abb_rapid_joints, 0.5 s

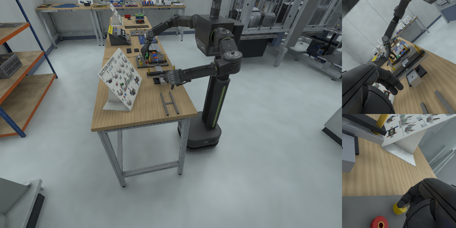R joints 72 71 -91 92 105 -40 -35, 519 -334 958, -1 0 -100, 71 71 0, 30, tips 12 10 104, 13 68 105, 5 36 62, -9 34 56, -18 33 50. L joints 81 77 -90 82 147 -81 -95, 446 355 1070, 0 -34 -94, -1 94 -34, 52, tips 13 -7 105, 20 -71 106, 6 -72 105, -9 -34 55, -18 -33 50. Torso joints 808. Base. Camera 655 1177 1595, -19 -71 -67, -97 23 2
T_ROB_R: MoveAbsJ [71.7,70.9,-90.7,92.2,104.9,-39.6,-35.3], vmax, fine, tool0;
T_ROB_R: g_MoveTo 29.6;
T_ROB_R: Set_thumb [12.5,10.2,104.4];
T_ROB_R: Set_index [12.9,68.3,105.1];
T_ROB_R: Set_middle [5.1,36.5,62.4];
T_ROB_R: Set_ring [-8.5,34.1,55.6];
T_ROB_R: Set_little [-17.9,33.0,50.5];
T_ROB_L: MoveAbsJ [81.1,76.8,-90.5,82.0,147.0,-80.5,-94.8], vmax, fine, tool0;
T_ROB_L: g_MoveTo 51.9;
T_ROB_L: Set_thumb [12.6,-7.0,104.7];
T_ROB_L: Set_index [19.7,-71.4,105.6];
T_ROB_L: Set_middle [5.8,-71.7,105.4];
T_ROB_L: Set_ring [-8.8,-34.2,55.5];
T_ROB_L: Set_little [-17.6,-33.0,49.8];
Set_torso [807.9];
Set_base [0.0,0.0,0.0];

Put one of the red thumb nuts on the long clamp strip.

T_ROB_R: MoveAbsJ [71.0,70.4,-90.8,91.6,104.4,-38.9,-35.8], vmax, fine, tool0;
T_ROB_R: g_MoveTo 29.8;
T_ROB_R: Set_thumb [12.6,9.4,104.5];
T_ROB_R: Set_index [13.0,68.5,105.1];
T_ROB_R: Set_middle [5.2,36.1,62.7];
T_ROB_R: Set_ring [-8.6,34.2,55.6];
T_ROB_R: Set_little [-17.4,32.9,49.9];
T_ROB_L: g_MoveTo 52.1;
T_ROB_L: Set_thumb [12.7,-6.6,104.7];
T_ROB_L: Set_index [19.7,-71.6,105.6];
T_ROB_L: Set_middle [5.8,-71.8,105.4];
T_ROB_L: Set_little [-17.4,-33.0,49.8];
